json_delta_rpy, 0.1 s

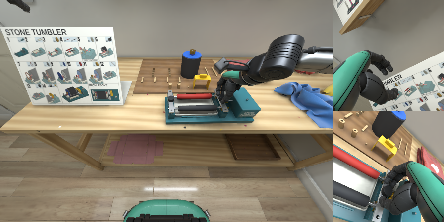R 524 -218 79, -1 -1 -100, 100 -5 -1, 31, tips 17 26 124, 23 71 124, 3 73 126, -10 41 64, -22 39 58. L 572 332 354, 48 10 -87, -86 -15 -49, 38, tips 15 -20 125, 24 -73 125, 6 -73 125, -10 -40 66, -21 -39 59. Base. Head 0 34. Camera 199 -3 375, 65 0 -76, 0 -100 0

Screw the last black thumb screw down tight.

{"right": {"position": {"x": -0.2, "y": 0.4, "z": 0.5}, "rotation": {"roll": 0.1, "pitch": -0.2, "yaw": 9.6}, "thumb": {"thumb_x": -0.1, "thumb_y": 1.8, "thumb_z": -0.2}, "index": {"index_x": 0.5, "index_y": -2.7, "index_z": 0.9}, "ring": {"ring_x": -0.1, "ring_y": -0.2, "ring_z": 1.1}, "little": {"little_x": -0.2, "little_y": -0.1, "little_z": 1.3}}, "left": {"grip": 0.39}}
